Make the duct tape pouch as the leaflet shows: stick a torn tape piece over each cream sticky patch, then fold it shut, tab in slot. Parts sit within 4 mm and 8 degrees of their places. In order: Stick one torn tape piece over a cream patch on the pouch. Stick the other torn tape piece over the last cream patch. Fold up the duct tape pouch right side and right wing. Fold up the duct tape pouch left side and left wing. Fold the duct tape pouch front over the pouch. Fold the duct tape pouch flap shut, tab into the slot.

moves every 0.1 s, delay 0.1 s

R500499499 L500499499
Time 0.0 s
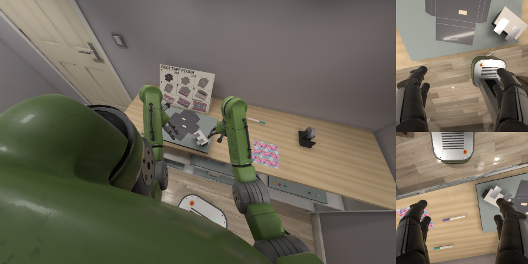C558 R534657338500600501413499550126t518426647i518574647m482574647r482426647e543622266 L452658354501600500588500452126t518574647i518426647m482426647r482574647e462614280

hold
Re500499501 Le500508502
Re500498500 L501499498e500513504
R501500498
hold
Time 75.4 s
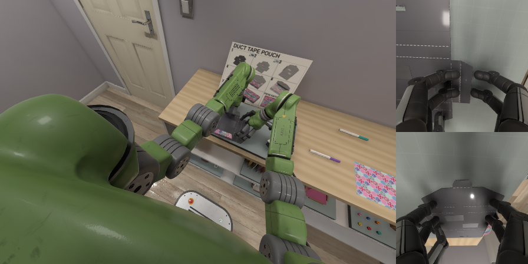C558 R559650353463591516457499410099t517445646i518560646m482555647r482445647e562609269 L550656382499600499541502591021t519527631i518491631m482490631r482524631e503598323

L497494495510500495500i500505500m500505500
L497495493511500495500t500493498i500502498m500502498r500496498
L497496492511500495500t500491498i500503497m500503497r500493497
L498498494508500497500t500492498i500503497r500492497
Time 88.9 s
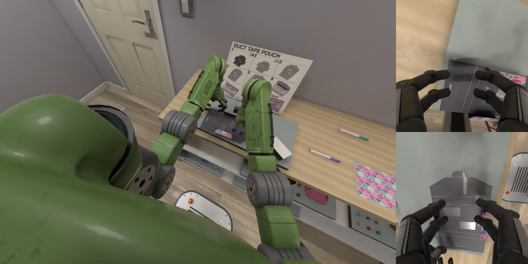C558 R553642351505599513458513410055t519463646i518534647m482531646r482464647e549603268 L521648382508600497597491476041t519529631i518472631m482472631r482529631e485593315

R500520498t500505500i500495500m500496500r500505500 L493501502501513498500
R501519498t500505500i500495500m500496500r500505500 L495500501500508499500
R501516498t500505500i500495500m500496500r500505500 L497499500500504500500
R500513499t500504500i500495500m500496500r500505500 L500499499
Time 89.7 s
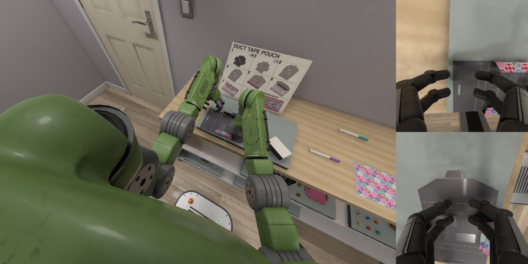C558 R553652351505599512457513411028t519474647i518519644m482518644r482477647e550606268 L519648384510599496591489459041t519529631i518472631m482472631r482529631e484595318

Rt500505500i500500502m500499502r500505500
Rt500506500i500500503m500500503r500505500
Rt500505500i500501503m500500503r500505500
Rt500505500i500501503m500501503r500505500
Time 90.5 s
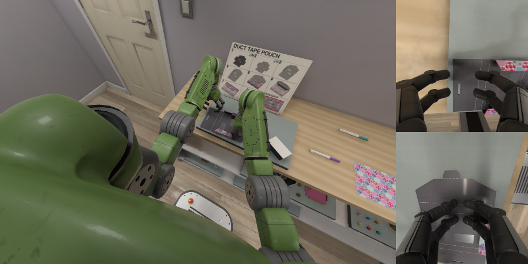C558 R553652351505599513457514411008t519486647i518510644m482508644r482486647e550606267 L519648384510599496591489460041t519529631i518472631m482472631r482529631e484595318

Rt500505500i500500503m500499502r500506500
Rt500505500i500500503m500499502r500505500
Rt500505500i500499502r500506500
Rt500505500i500498502m500498501r500507499
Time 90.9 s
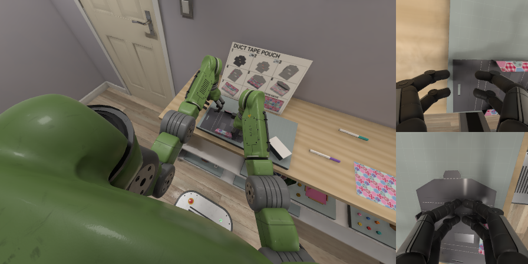C558 R553652351505599513457514411000t519493647i518507645m482505646r482489647e550606267 L519648385510599496591489459041t519529631i518472631m482472631r482529631e484595318

Ri500498502r500507499 L501501501
Rm500499501 L501504501
Ri500497501 L502509502500501500500
Rt500513494i500487494m500486493r500518491 L502514504
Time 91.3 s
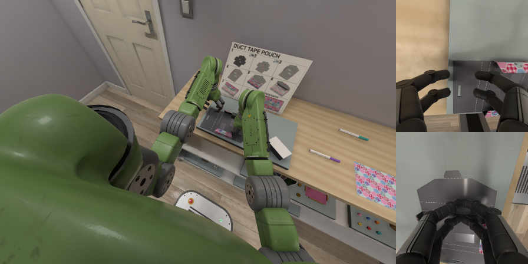C558 R553652352505599513457514411000t519494648i518506646m482504646r482491648e550606267 L519650385510599496591489459041t519529631i518472631m482472631r482529631e484596318

Rt500523486i500473483m500471482r500532480 L502514504
Rt500531479i500463472m500462470r500542468 L501511503500501500500
Rm500463471r500541470 L501508501
L502507499
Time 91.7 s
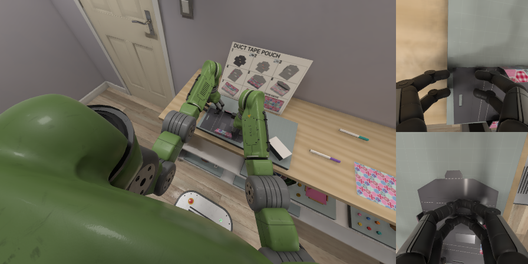C558 R553652351506599514457515411000t519496646i518505645m482503645r482493646e549606267 L519656386510599495590489458041t519529631i518472631m482472631r482529631e484598319

Rr500540471 L503506498
L506502497
L507500496
L504496497
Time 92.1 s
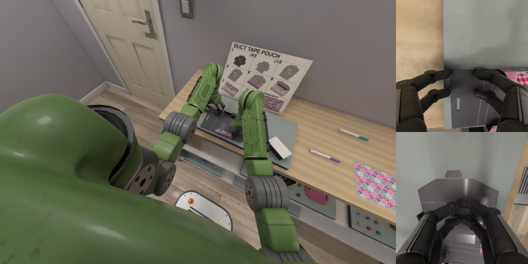C558 R553652352506599514457515411000t519496646i518505645m482502645r482493646e549607267 L521657386510599496590490458042t519529631i518471631m482471631r482529631e485598319

L503492497
L503489498
L504489497i500502499
L505489497
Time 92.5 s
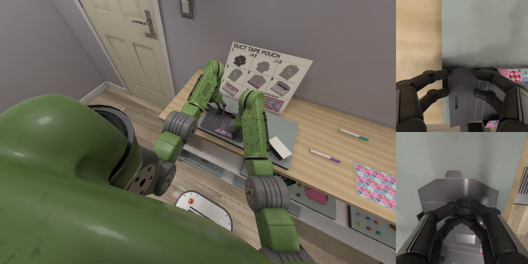C558 R553652351506599514457515411000t519496646i518505645m482503645r482493646e549607267 L522653385510599496590489458044t519529631i518469631m482469631r482529631e486597319

L505489496i500503499m500503499
L506489496i500504499m500504499
L506492496i500505499m500505499
Li500505499
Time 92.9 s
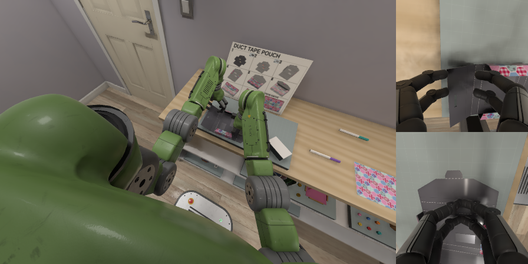C558 R553652351506599514457515411000t519496646i518505645m482502645r482493646e549607267 L523649385510599496590489458044t519529631i518469631m482469631r482529631e486595318

Li500505499m500505499
Li500505498m500505499
Li500505498
Li500505498m500505499
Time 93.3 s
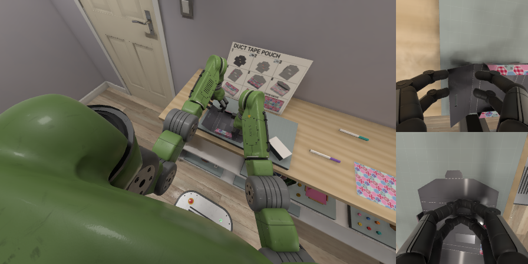C558 R553652352506599514457515411000t519496646i518505645m482502645r482493646e550607267 L524648385510599496590490458042t519529631i518470630m482470630r482529631e486594319

Li500505499m500505499
Li500505499m500505499
L501500498499500498500t500505502i500499503m500499503r500506503
L498498499497500494500t500509508i500493512m500493512r500511511
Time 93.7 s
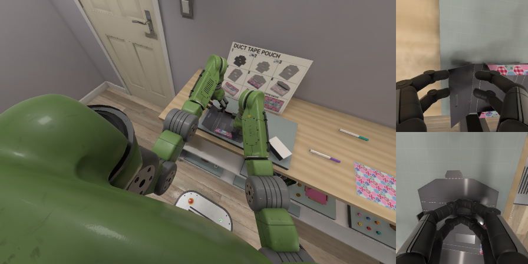C558 R553652352506599514457515411000t519496646i518505645m482502645r482493646e550607267 L524648385511599496590489458043t519529631i518471631m482471631r482530631e486594319

L498499500495500490500t500514515i500487518m500487518r500513514
L499501500494500488500t500514513i500486514m500487514r500510511
L502501498494500487500i500488506m500488506r500509506
L507500496494500487500i500494500m500494500
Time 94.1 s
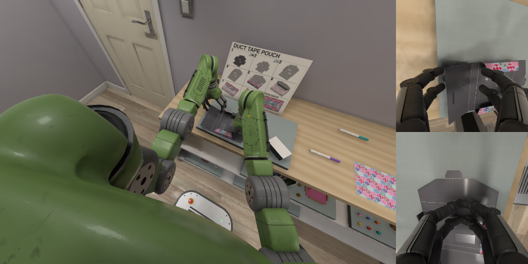C558 R553652351506599514457515411000t519496646i518505645m482502645r482493646e549607267 L524648384527595487586470460075t519546647i518455648m482456648r482544646e482596321

L511499494495500489500
L514499493497500492500
L513498492498500495500t500501500
L512495493498500497500
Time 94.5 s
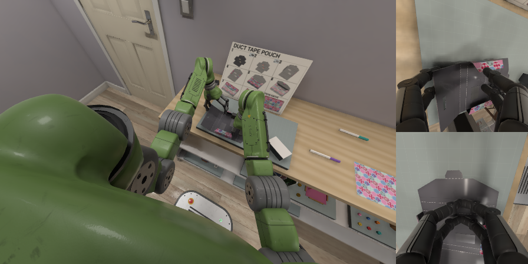C558 R553652351506599514457515411000t519496646i518505645m482502645r482493646e549607267 L530648381539590482582457462079t519547647i518452647m482452647r482548647e481598321

L511490494499500498500
L510483495499500497500
L510480495498500497500
L513481494498500497500
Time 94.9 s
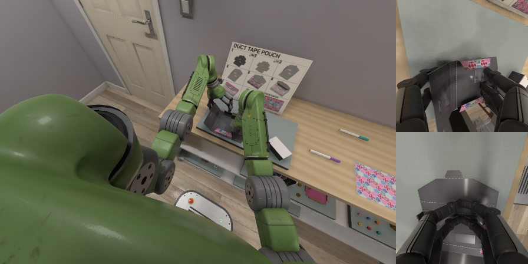C558 R553652351506599514457515411000t519496646i518505645m482502645r482493646e549607267 L534643379542589481580454462080t519548647i518452647m482452647r482548647e482597321

L516484492498500497500
L518486491499500497500
L520491490499500497500
L520496490498500497500
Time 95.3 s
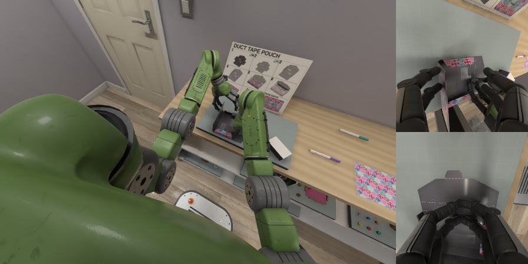C558 R553652351506599514457515411000t519496646i518505645m482502645r482493646e549607267 L542636375546586478578449464080t519548647i518452647m482452647r482548647e485595320

L517501491499500497500
L513506493
Re501502500 L509509495e504510499
L507511496
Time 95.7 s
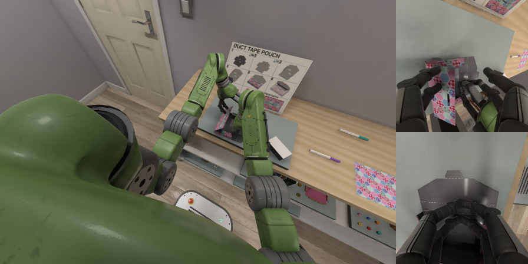C558 R553652352506599514457515411000t519496646i518505645m482502645r482493646e549606267 L548637372548585478577447464080t519548647i518452646m482452646r482548647e486598319

L505511497
L501509499
L497507501
L495505502
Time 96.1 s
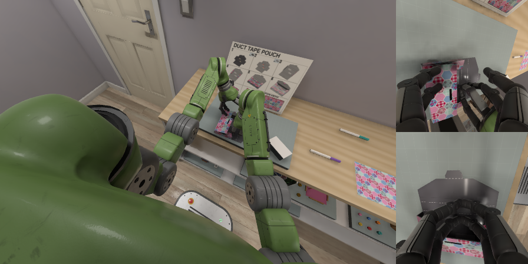C558 R553651352506599514457515411000t519496646i518505645m482502645r482493646e549606267 L549641372548585477577447464079t519548647i518453646m482453646r482548647e486600319

L496504502m500499500
L497504501
L498505500
Rm500464473 L499507500i500497500m500497500
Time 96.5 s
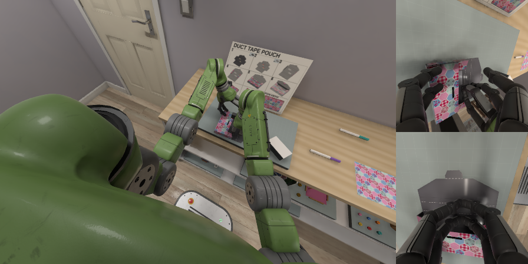C558 R553651352506599514457515411000t519496646i518505645m482502645r482493646e549606267 L547642373548585478577447464077t519548647i518455646m482455646r482548647e486601319

Ri500464474 L500508500m500495501
Li500494501m500493501
L501506499i500492501m500491501
Li500490501m500490501
Lm500489501e501509502
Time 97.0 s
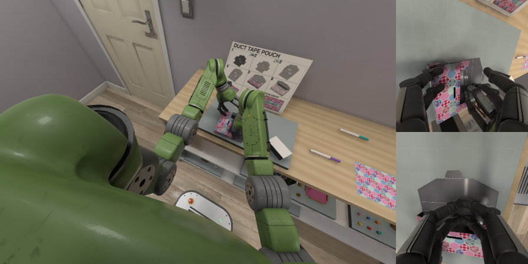C558 R553651352506599514457515411000t519496646i518505645m482502645r482493646e549606267 L547643373548585478577447464075t519548647i518457646m482457646r482548647e486602320

Li500489500m500488500
Li500488500m500488500
Li500488500m500487500
R499508496t500526483i500468477m500467476r500537474 Li500487500m500486500
R499505496t500512492i500483490m500484490r500520488 Li500486500m500486500
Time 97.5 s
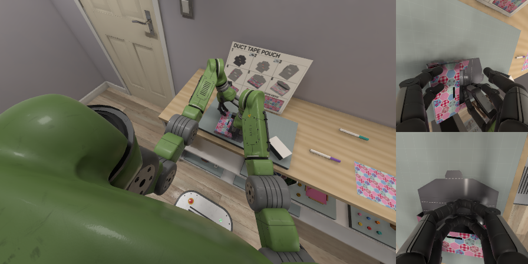C558 R553651352506599514458515411000t519496646i518505645m482502645r482493646e549606267 L547642373548585478577447464076t519548647i518456647m482456647r482548647e486603320

R500502496t500495499i500503499m500505499r500499498 Li500486499m500485499
R503500496t500489501i500511502m500513502r500491501 Li500486499m500485499
R509495495t500490501i500511502r500491501 Li500485499m500484499
R516489492i500510503r500493501
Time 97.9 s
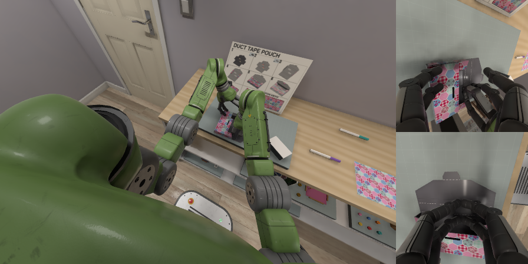C558 R554651350505599513457514411005t519488646i518509645m482509645r482489646e550605266 L547642373548585478577447464078t519548647i518454647m482454647r482548647e486603320

R521486489500502500500i500505501 Li500485499m500484499
R525485488499505501500m500502500
R522487490499510502500 Li500485499m500484499
R515492494499515502500 Lm500484499
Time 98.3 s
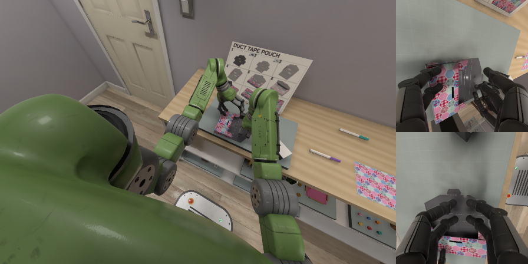C558 R563645346504599512452513413016t519484647i518516647m482516647r482484646e553603263 L547642373548585478577447464079t519548647i518453647m482453646r482548647e486603320

R508495498498520502500 Li500485499
R503497500498523503500 Lm500484499
R500499501498525504500
R499499502498526504500 Lm500484499
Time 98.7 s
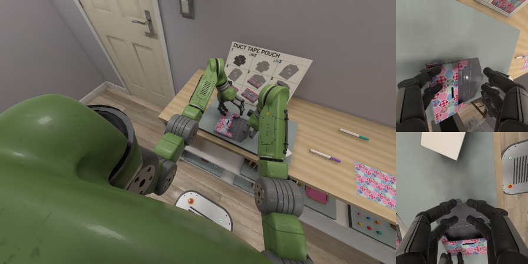C558 R567643345503600509427509432017t519484647i518516647m482516647r482484646e555603266 L547642373548585478577447464079t519548647i518452647m482453647r482548647e486603320

R499499502498525504500
R499499501499525504500 Lm500484499
R499499501499525504500 Li500485498
R500499502498525504500
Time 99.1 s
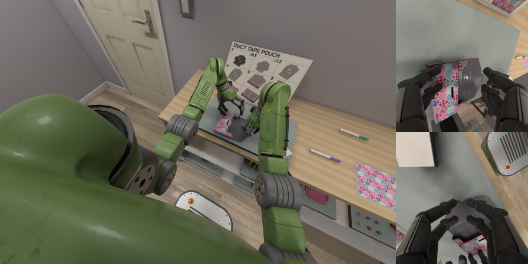C558 R566643345500600506406502465017t519484647i518516647m482516647r482484646e556603268 L547642373548585478577448464080t519548647i518452647m482452647r482548647e486603320

R500498502498526504500 Lm500484499
R499499502499526504500
R499499501499525504500
R500499501498525504500
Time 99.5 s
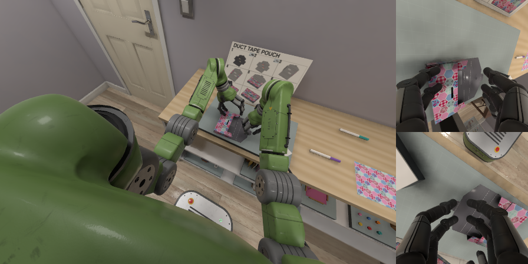C558 R566642346496600505400496499017t519484647i518516647m482516647r482484646e556604270 L547642373548585478577448464081t519548647i518451646m482452647r482548647e486602320

R500499501498524504500e503498503 Li500487499
R499499501499521503500e502496501 Le499508500
R499499501500516502500
R499500501500511502500 Li500488499
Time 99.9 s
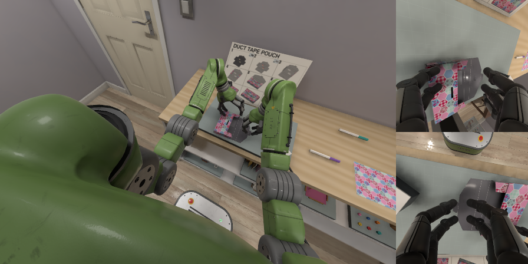C558 R566642346492600505408491537017t519484647i518516647m482516647r482484646e558604271 L547642373548585478577448464081t519548647i518451646m482452647r482548647e486603320

R500499501500506501500
hold
hold
Li500489500
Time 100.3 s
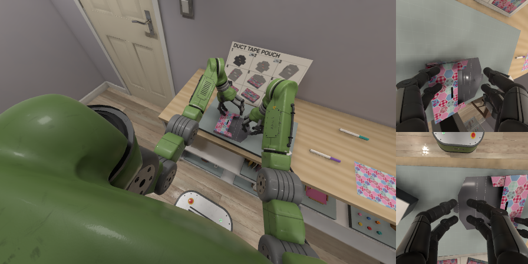C558 R567641346491599505411490545017t519484647i518516647m482516647r482484646e558604271 L547642373547585478577448464081t519548647i518451646m482452647r482548647e486603320

hold
R499500501
R499501502
Li500490500m500485498
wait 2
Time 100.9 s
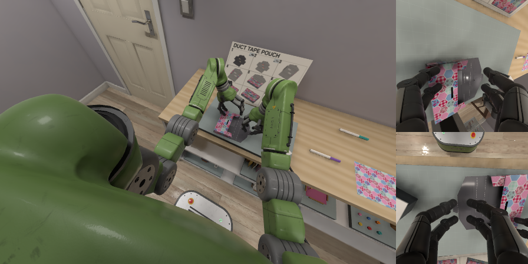C558 R566642347491599505411490544017t519484647i518516647m482516647r482484646e558604272 L547642373548585479577448464081t519548647i518451647m482452646r482548647e486603320

Rt500497501i500502501m500503501r500497501
Rt500484504i500516504m500517504r500483504 Li500491500
Rt500463505i500537505m500537505r500462505
Rt500453500i500550500m500550500r500452501
Rt500460496i500543496m500543496r500457496 Lm500485499
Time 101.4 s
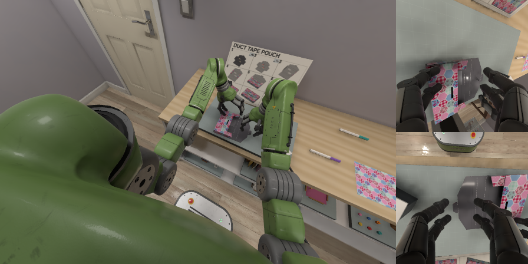C558 R566642347491599505411490544064t519459652i518539652m482539652r482461652e558604272 L547642373548585479577448464081t519548647i518451647m482452646r482548647e486603320

Rt500476494
Rt500489497
Li500492500
hold
